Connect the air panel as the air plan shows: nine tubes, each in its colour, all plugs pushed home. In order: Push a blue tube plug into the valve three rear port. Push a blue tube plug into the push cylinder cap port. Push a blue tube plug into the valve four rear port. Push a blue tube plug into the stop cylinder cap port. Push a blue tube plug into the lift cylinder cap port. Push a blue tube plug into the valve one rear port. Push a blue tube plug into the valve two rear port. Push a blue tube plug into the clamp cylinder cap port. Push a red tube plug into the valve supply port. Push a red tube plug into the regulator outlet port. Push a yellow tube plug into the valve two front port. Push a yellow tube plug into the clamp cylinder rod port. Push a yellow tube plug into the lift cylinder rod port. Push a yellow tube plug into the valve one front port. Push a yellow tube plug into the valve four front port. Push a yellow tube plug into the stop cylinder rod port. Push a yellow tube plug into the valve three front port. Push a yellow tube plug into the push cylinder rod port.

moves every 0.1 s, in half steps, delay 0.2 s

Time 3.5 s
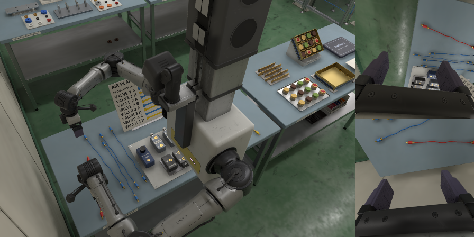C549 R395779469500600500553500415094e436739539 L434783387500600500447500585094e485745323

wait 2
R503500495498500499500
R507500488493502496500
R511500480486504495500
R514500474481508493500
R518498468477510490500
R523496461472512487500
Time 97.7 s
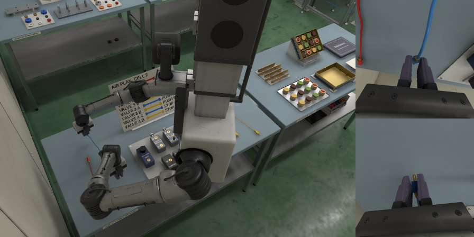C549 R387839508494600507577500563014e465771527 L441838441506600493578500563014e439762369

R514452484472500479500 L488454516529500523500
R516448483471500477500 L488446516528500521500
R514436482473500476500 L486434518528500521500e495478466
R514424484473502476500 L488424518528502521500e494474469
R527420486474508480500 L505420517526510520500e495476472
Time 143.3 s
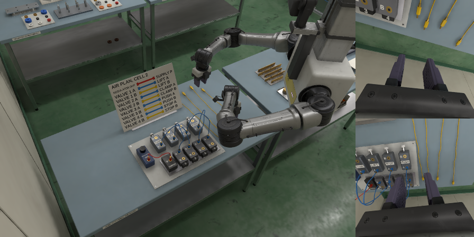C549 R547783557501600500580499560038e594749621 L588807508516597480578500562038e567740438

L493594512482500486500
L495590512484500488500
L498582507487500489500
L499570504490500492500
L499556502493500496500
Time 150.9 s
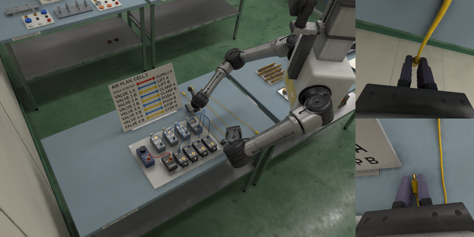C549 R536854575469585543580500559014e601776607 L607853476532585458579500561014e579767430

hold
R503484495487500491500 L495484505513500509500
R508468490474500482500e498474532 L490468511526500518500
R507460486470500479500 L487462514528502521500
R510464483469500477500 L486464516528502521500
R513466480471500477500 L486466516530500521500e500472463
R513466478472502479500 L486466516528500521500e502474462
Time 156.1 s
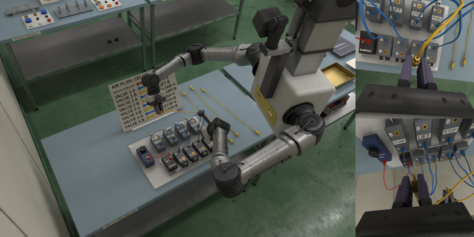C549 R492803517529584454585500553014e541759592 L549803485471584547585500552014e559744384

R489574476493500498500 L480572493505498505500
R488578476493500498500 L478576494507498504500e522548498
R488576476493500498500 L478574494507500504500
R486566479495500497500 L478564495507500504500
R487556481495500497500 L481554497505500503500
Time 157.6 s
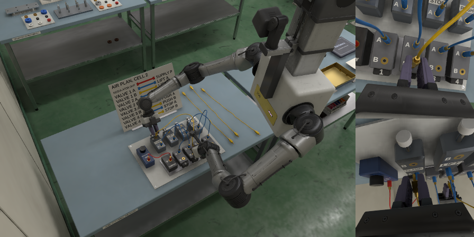C549 R486836507534577446584500554014e538774569 L539835482466577554585500553014e569766384

hold
hold
hold
R501510502 L499508498
R502520501500502500500 L499518498
R502522501 L502520499
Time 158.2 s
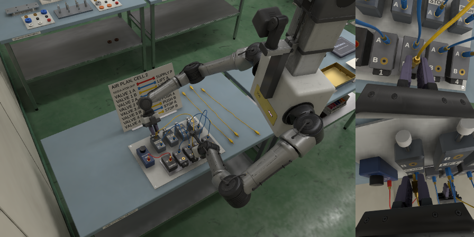C549 R486836507534577446584500554014e538774570 L539835482466577554585500553014e569766384

R500516500 L502516499
R498512501 L498512501
R498512501 L498510499
R499508502 L503506495498500499500
R498502507505500503500 L506502492495500497500
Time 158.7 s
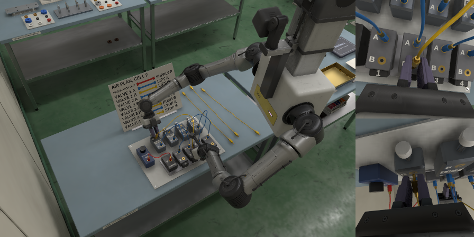C549 R487840507534577445585500553014e539776568 L539840482466576554585500553014e571769385

R495502512513500509500 L506500492488500493500
R493500512520500513500e494484518 L504502493482500488500e462460520
R494500510523500515500e493480519 L504500493477500485500
R496498507524500514500 L504498493475500484500
R498498507525500516500 L504498493473500482500
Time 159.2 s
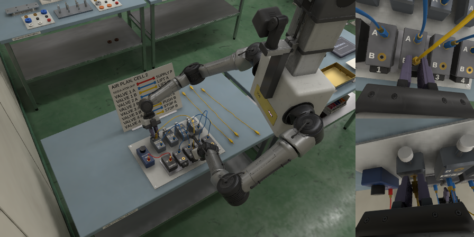C549 R485841509529584454585500553015e538773570 L540840481471583547585500553015e564762389

R497498505525500516500 L503498495473500482500
R499496504527500516500 L501498498473500484500
R499496502524500514500 L501498498476500486500
R499498502515500509500 L502498499485500491500
hold
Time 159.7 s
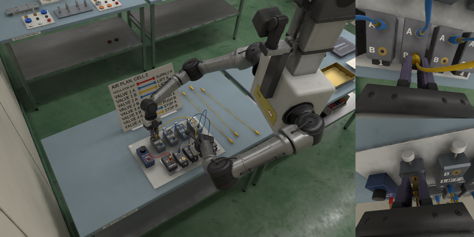C549 R485840510516595473585500553015e537770572 L541840479483595527585500553015e556753398

hold
R500500500502500501490 L500500500499500498490
R500502500504500501500 L500500500497500497500
hold
R500502500 L500502500
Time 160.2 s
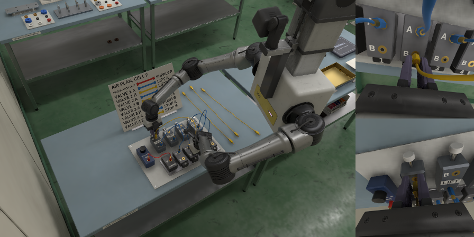C549 R485840510512597480585500553014e536769572 L541840479487597520585500553014e554751401

R502504499 L500504500
R502506499 L500506500
R502508499505500503500 L500508500497500497500
R502512499507500504500 L500510500495500497500
R500514500498500499500 L500512500502500501500
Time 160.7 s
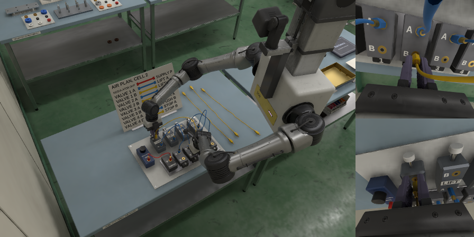C549 R485840510512597481585500553014e536769572 L541840479488597519585500553014e554751402

R500514500490500494500 L502514499510500506500
R502516499500502500500 L502514499501500502500
R501516498510502508500 L500514500490500494500
R502518499503500503500 L502516499495500497500e495502514
R502516499493500498500 L501518498505500505500e505512495
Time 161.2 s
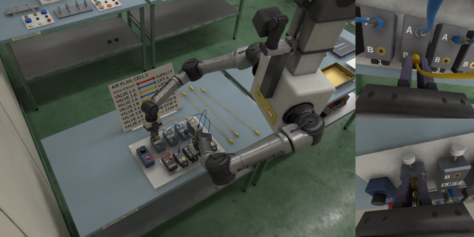C549 R485842510513597480585499553014e536770571 L541841479487597521585500553014e555752402

Le505512497
R502512499502500501500 L502510499498500499500
R502512499505500503500
hold
hold
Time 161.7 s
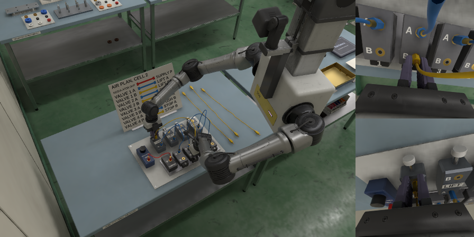C549 R485843510513597480585499553014e536771571 L541842479487597521585500553014e554752402

R502504499 L502502499
R502498499 L502496499
R502496499
L499494498
L499494498499500498500
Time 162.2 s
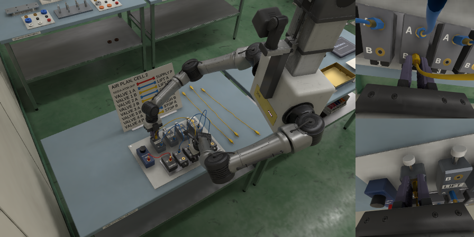C549 R485843510512597481585500553014e536771571 L541842479488597520585500553014e554752402

hold
hold
R500502500 L500500500
R500506500 L500504500
L500506500
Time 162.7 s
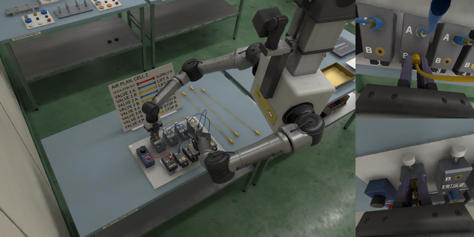C549 R485843510512598481585500553014e536771571 L541842479489597519585499553014e554752403

hold
R502504499 L500502500
R502502499500500500510 L500500500500500500510
hold
hold
hold
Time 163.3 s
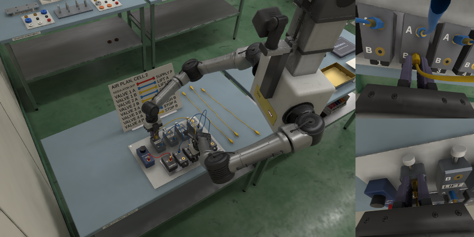C549 R485843510513597481585500553014e536771571 L541842479488597520585499553014e554752403

hold
R500500500
R498494501 L501496498
R492474510 L506474490
R489450520502500501500 L511450480498500501500
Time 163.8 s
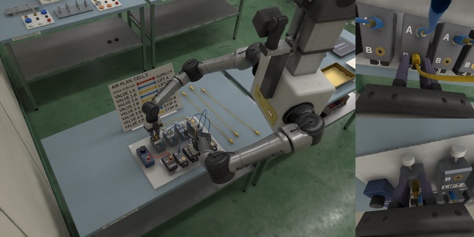C549 R485843510513597481585499553024e536771571 L541842479488597520585499553024e554752403

R485426523505500503500 L511428478496498499500e491442473
R486412518505500503514 L510414483495500495514e489430480
R490406515505500503500 L507406488495500495500e489426489
R494404510505500505500 L504406493493500496500
R499404504507500504500e487452522 L501404498492500494500
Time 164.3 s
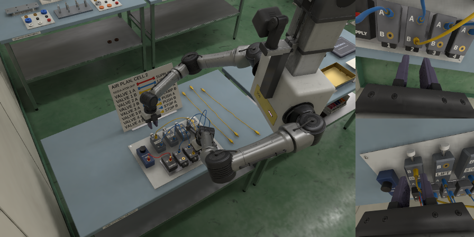C549 R482825515510598484585500553024e535764577 L544824475490598517585500553024e553741397

R498404501507500502500 L502404499492500494500
R501404498505498503500 L502404499493498496500
R511406495505496503500 L506408500495496495500
R534418487507488504500 L526420495495490495500e505438495
R555432479507480504500 L546434488492480494500
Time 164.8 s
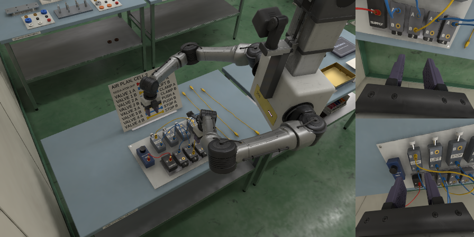C549 R482798516506599490584500554038e532752583 L544798474494599510584500554038e551720395

R573454470505474505500 L561452482492474494500
R582470468505470505500 L569468480494470493500
R582482468505468505500 L570482477494470493500
R577490469505470503500 L565492479495472495500
R566498474505476503500 L556496483497476497500
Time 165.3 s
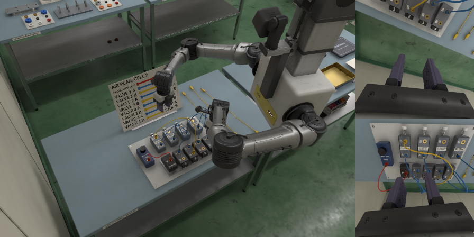C549 R500784509502600497570501571038e531746585 L559783470498600503570499571038e553708393

R553500480502480501500 L544498486497482497500
R530500488502488499500 L525500491497490497500
L508500498
R500500500500500500500
hold
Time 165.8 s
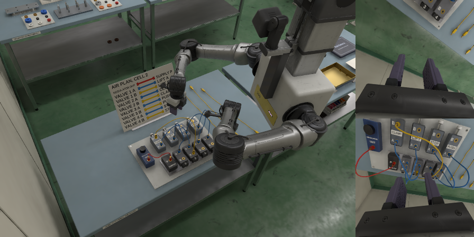C549 R513783504500600500557500582038e530746583 L571782466500600500557500582038e554708391

R500502500 B499500499
B492498490
B481494475
B468489458
B459485445
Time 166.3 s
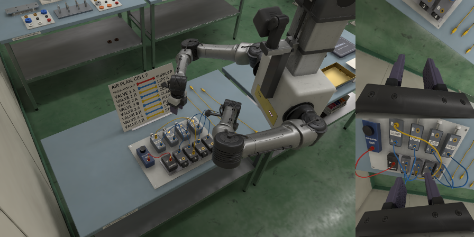C549 R515782507500600500558500581038e532746585 L572782468500600500559500581038e554708393

B454482438
B453479436
B457478440
B465480449
B476485463
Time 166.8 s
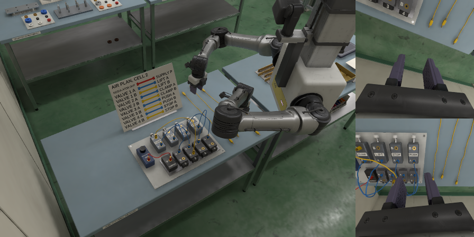C549 R544783547500600500575500566038e574746617 L591782496500600500575500566038e556708424

B488491480
hold
R495498497
hold
hold
